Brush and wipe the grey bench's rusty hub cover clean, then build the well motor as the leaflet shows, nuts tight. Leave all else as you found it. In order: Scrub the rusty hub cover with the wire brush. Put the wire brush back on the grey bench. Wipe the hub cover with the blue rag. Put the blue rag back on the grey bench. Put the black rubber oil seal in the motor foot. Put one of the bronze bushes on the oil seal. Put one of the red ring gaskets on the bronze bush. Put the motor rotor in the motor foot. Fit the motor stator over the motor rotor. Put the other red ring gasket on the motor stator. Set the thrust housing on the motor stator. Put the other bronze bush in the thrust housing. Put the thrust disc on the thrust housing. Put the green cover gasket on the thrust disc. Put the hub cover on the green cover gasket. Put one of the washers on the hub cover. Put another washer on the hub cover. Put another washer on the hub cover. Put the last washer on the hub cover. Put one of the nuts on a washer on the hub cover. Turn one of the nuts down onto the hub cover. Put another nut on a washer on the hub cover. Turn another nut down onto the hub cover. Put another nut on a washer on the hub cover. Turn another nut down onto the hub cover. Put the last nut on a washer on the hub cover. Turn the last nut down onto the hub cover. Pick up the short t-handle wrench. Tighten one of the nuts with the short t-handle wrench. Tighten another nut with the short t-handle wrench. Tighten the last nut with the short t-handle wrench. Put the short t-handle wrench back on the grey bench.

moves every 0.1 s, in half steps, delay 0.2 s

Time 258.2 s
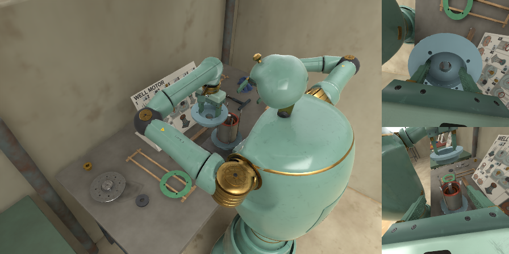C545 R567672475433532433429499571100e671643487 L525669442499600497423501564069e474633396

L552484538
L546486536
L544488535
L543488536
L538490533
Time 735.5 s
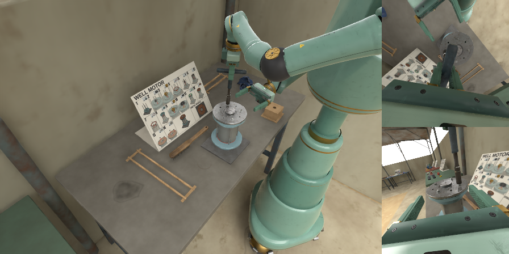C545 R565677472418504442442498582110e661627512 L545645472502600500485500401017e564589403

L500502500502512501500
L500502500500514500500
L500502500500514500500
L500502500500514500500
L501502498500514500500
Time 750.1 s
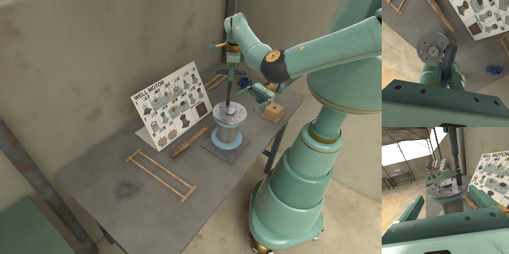C545 R565677472418504442442498582110e661627512 L544646472498600499522501598018e565591403

L502500501500560500500
L501500498500560500500
L501500498500560500500
L500500500500560500500
L502500501500562500500
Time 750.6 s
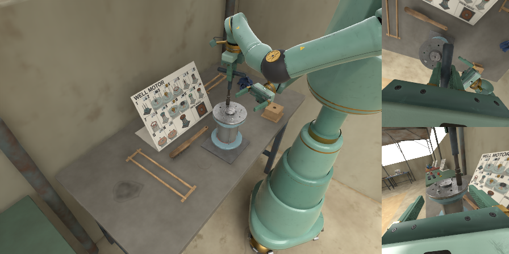C545 R565677472418504442442498582110e661627512 L545646472498600500564501577021e565591402

L503500500500562500500
L503500500500564500500
L500500500500566500500e504506501
L502498501500568500500e504506501
L503498500500570500500
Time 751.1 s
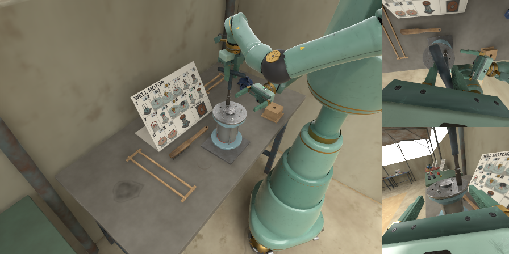C545 R565677472418504442442498582110e661627512 L545646472498600501591501542036e565591403

L503498500500572500500
L503498500500574500500
L504498498500574500500
L504498498500572500500
L504498498500566500500
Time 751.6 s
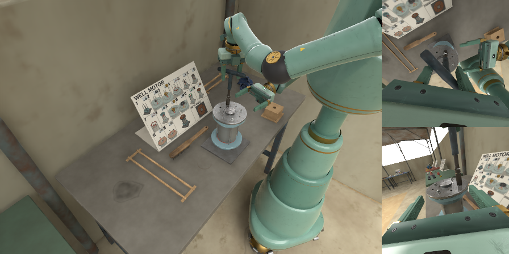C545 R565677472418504442442498582110e661627512 L545646472499600501599501510057e565592403

hold
hold
hold
hold
hold
hold
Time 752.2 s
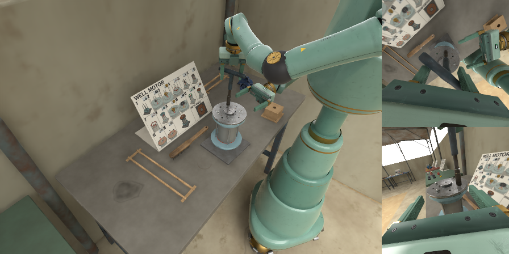C545 R565677472418504442442498582110e661627512 L545646472500600502600501496063e565592402

hold
hold
hold
hold
hold
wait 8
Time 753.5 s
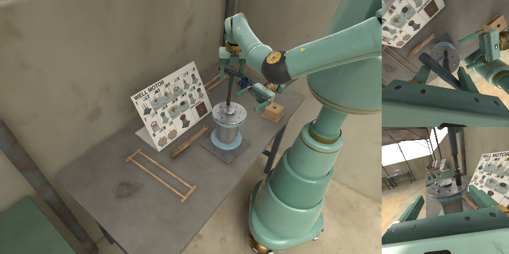C545 R565677472418504442442498582110e661627512 L545646472499600502600501496063e565592403

hold
hold
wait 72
L501498498500532500500
L501498498500520500500
L500498500500508500500
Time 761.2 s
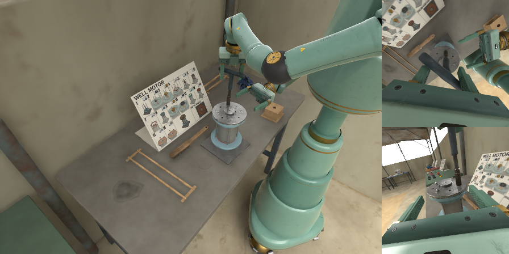C545 R565677472418504442442498582110e661627512 L545646472499600502600501496063e565592403

L500498500500494500500
L503498500500482500500
L503498500500478500500
L503498500500478500500
L502500501500476500500
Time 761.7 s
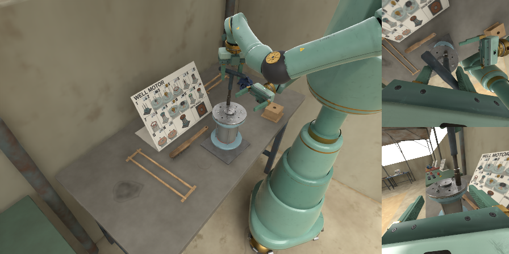C545 R565677472418504442442498582110e661627512 L545646472499600501599501514050e565592402

L502500501500474500500
L502500501500472500500
L503498500500472500500
L503498500500472500500
L500498500500474500500
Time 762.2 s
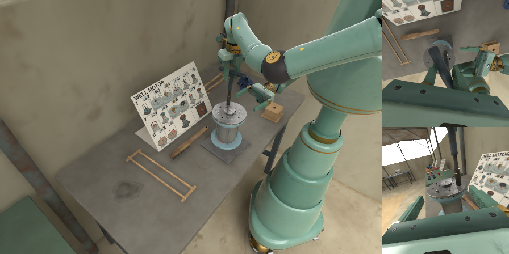C545 R565677472418504442442498582110e661627512 L545646472499600501589501545032e565592402

L500498500500480500500
L500498500500492500500
hold
hold
L503498500500496500500
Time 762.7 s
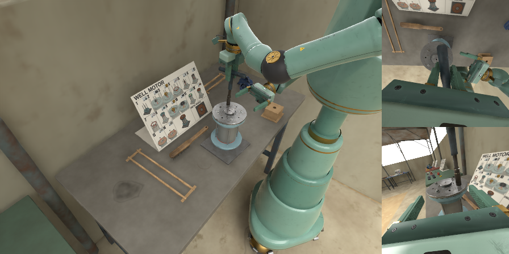C545 R565677472418504442442498582110e661627512 L545646472499600501578501563025e565591403

L504498498500486500500
L504498498500476500500
L504498498500470500500
L502498497500466500500
L501498498500466500500
